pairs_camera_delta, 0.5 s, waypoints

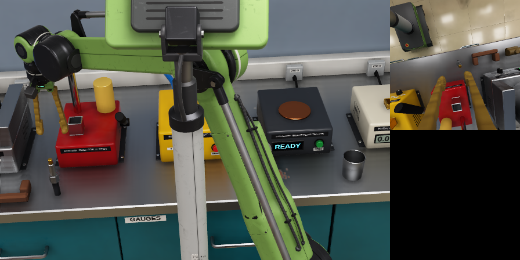R -385 -6 1702, 4 81 59, -100 5 -1, 49. Camera 1211, -4 -81 -59

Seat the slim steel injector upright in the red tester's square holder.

position x=-16 y=+71 z=+40 rotation rx=-0.2 ry=-0.3 rz=+0.4
